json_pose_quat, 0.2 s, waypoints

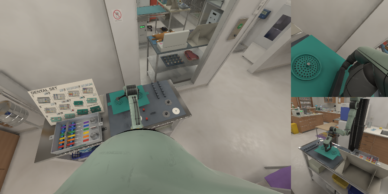R 638 77 949, 1 0 -100, 98 21 1, 48, tips 19 11 149, 20 103 150, 8 53 79, -14 49 71. Base. Camera 103 -8 1699, 57 -6 -82, -11 -99 0
{"arm": {"position": [0.638, 0.077, 0.949], "rotation": [0.004, 0.627, 0.779, 0.002], "gripper": 0.048, "thumb": [0.019, 0.011, 0.149], "index": [0.020, 0.103, 0.150], "middle": [0.008, 0.053, 0.079], "ring": [-0.014, 0.049, 0.071]}, "base": [0.000, 0.000, 0.000]}

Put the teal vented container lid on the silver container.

{"arm": {"position": [0.595, 0.070, 0.969], "rotation": [0.002, 0.626, 0.779, 0.000], "gripper": 0.034, "thumb": [0.020, 0.033, 0.147], "index": [0.021, 0.080, 0.148], "middle": [0.008, 0.054, 0.076], "ring": [-0.014, 0.050, 0.068]}}
